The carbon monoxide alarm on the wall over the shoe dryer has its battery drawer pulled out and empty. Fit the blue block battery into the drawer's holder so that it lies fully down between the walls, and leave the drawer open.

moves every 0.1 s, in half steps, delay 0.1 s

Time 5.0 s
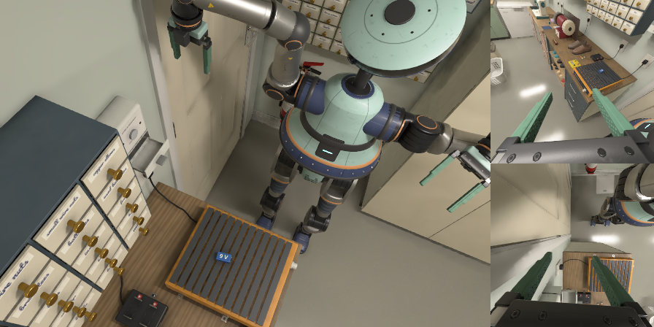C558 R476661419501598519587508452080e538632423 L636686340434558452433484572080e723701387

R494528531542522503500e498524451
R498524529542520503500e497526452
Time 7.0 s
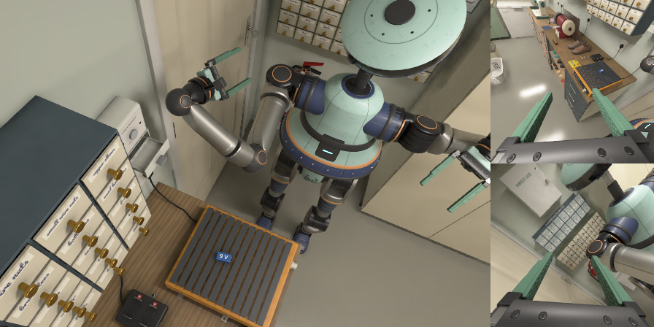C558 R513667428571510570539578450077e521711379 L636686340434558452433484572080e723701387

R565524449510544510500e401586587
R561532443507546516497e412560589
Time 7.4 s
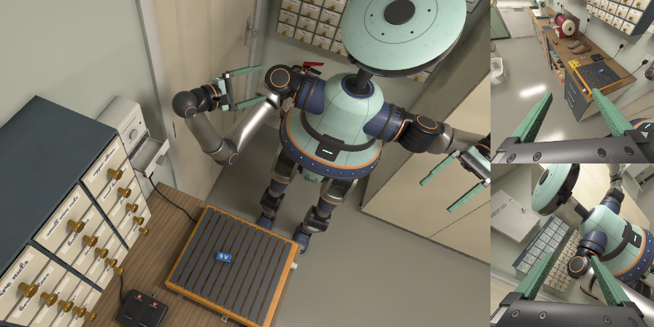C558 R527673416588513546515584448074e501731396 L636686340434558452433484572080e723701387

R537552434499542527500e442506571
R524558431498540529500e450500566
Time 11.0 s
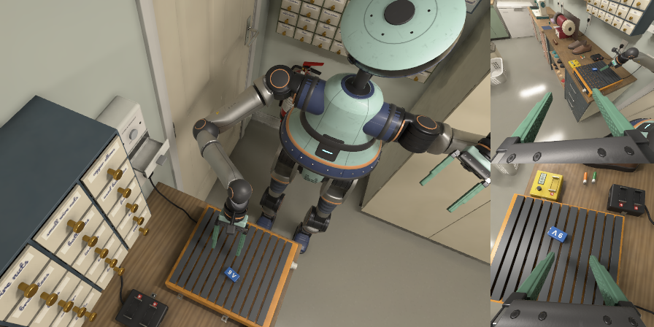C558 R504766326486589457405500531069e484730415 L636686340434558451433484572080e723701387

R518502471500536500500
R519502469500536500500
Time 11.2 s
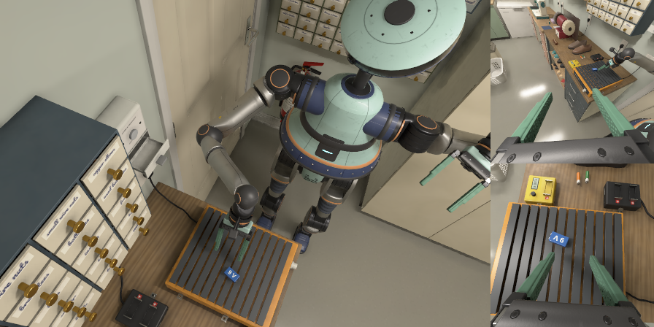C558 R505766324482589459408500540069e487730411 L636686340434558451433484572080e723701387

R520508463500534500500
R521514459500528500500
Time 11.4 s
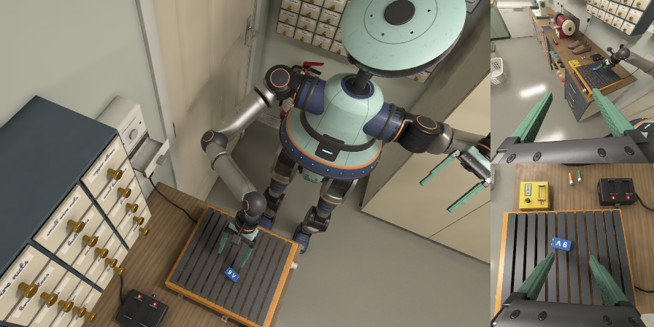C558 R507767320476589462415500552069e491731405 L636686340434558451433484572080e723701387

R514530458500516500500
R503542461
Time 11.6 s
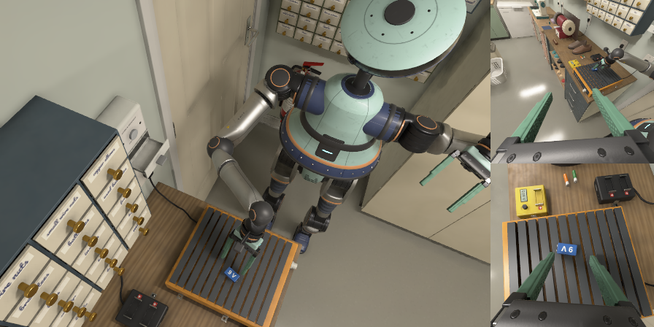C558 R509768316472589465421500562069e497731399 L636686340434558451433484572080e723701387

R495540472
R494530483
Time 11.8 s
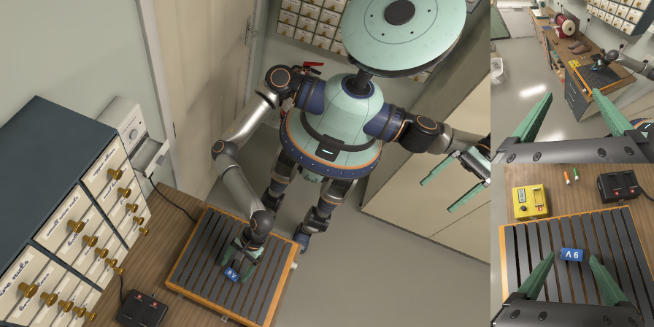C558 R510774310471589465423500564069e500731397 L636686340434558451433484572080e723701387

R495516493
hold
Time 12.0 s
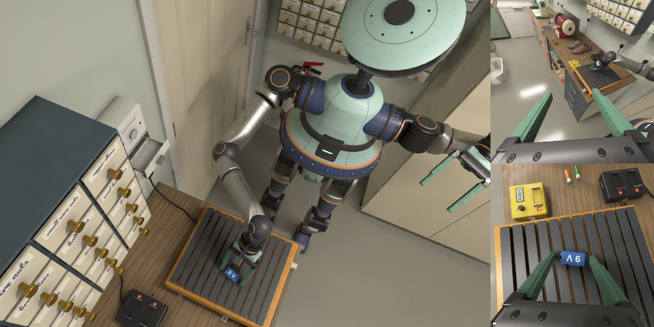C558 R509776309471589465423500563069e502732396 L636686340434558452433484572080e723701387

hold
R500500500500500500460
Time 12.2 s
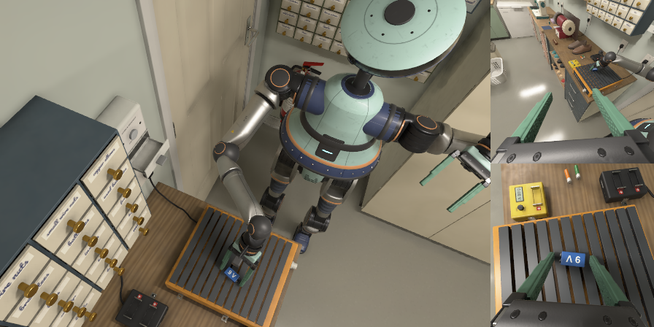C558 R509777309471589465423500563069e502732396 L636686340434558452433484572080e723701387

R500500500500500500460
R502500501500500500460
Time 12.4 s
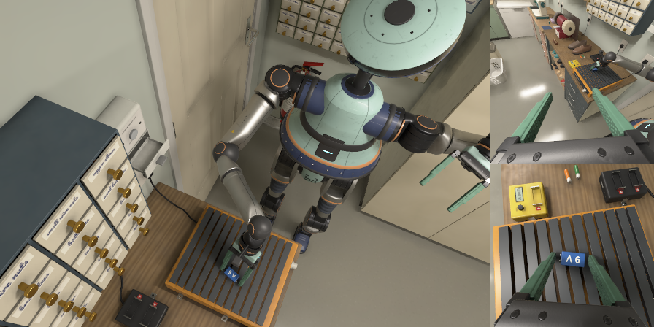C558 R509777309471589465423500563060e502732396 L636686340434558452433484572080e723701387

R502500501500500500460
R500500500500500500460
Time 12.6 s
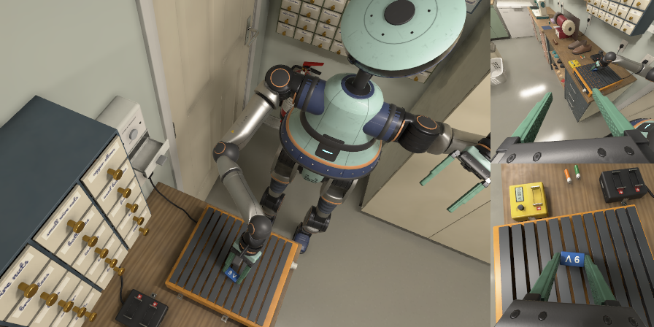C558 R509777309471589465423500563046e502732396 L636686340434558452433484572080e723701387

R500500500500500500490
R500500500500500500490
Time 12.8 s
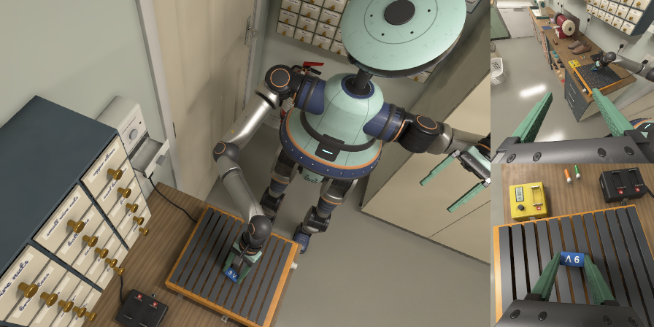C558 R509777309471589465423500563045e502732396 L636686340434558452433484572080e723701387

R500500500500500500490
hold
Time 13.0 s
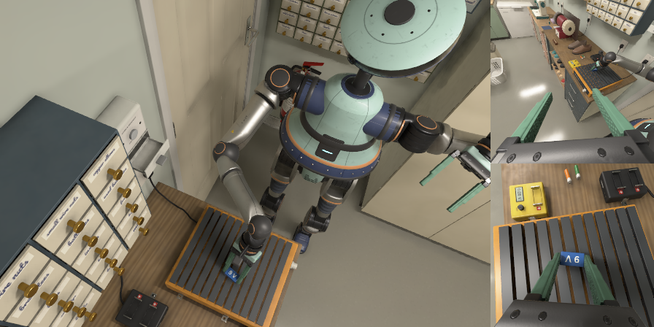C558 R509777309471589465423500563045e502732396 L636686340434558452433484572080e723701387

hold
hold
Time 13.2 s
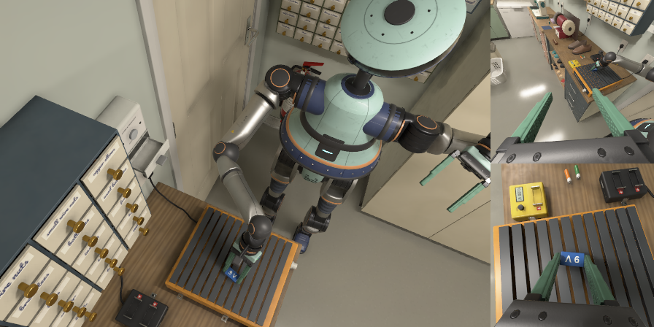C558 R509777309471589465423500563045e502732396 L636686340434558452433484572080e723701387

hold
hold
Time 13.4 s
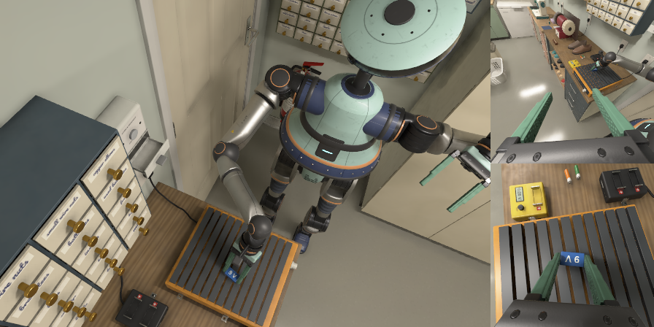C558 R509777309471589465423500563045e502732396 L636686340434558452433484572080e723701387

hold
R500502500
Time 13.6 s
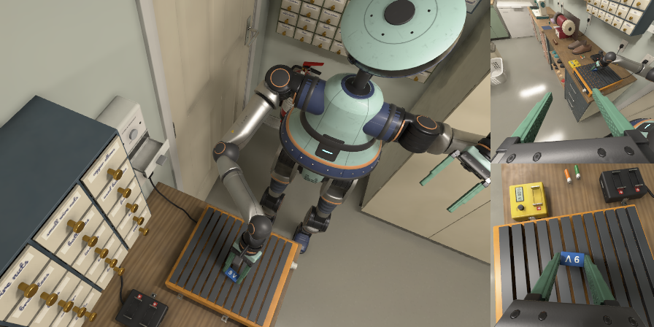C558 R509777309471589465423500563045e502732396 L636686340434558452433484572080e723701387

hold
hold
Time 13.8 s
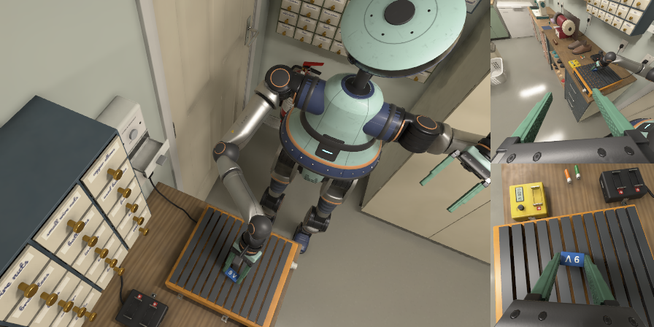C558 R509777309471589465423500563045e502732396 L636686340434558452433484572080e723701387

R500480500500504500500
R496456503500508500500
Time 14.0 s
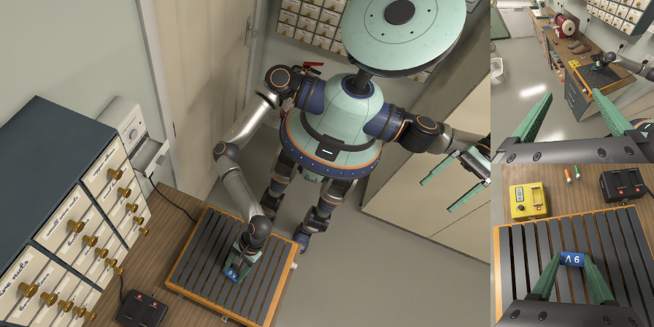C558 R509777309471589465423500564045e502732396 L636686340434558452433484572080e723701387

R494428506500516500500
R491414511500524500500e495450481
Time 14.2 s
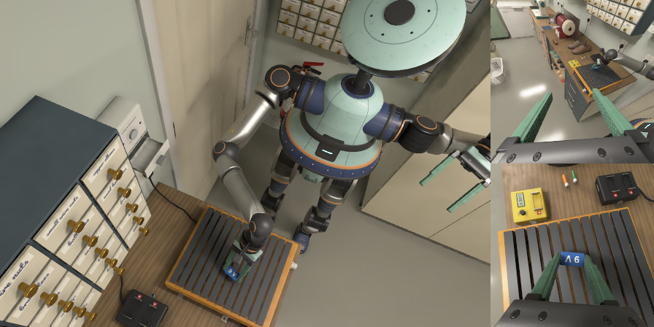C558 R508771310470589466426500567045e501730395 L636686340434558452433484572080e723701387

R491410513500526500500e489434483
R486416517502524501500e489436487
